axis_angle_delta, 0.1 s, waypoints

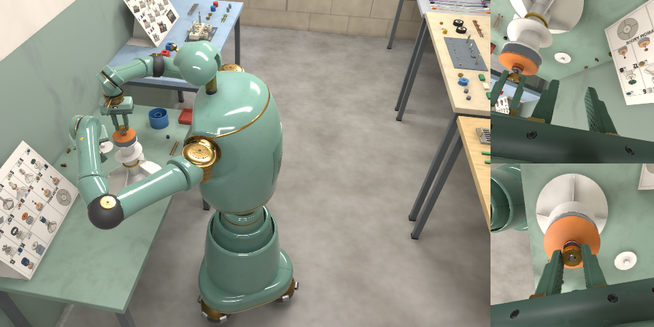R 462 1 1026, 0 1 -100, 96 27 0, 25. L 493 162 1073, 37 -52 -77, 81 58 0, 36. Base. Camera -220 1119 1992, 13 -72 -69, -98 -19 0

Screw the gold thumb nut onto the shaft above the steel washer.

right position: 0.0 0.0 -0.2; rotation: -0.10 -0.15 -0.98 0.3; gripper: 0.0
left position: -0.1 -0.1 0.0; gripper: 3.7
base: 0.1 0.0 0.0
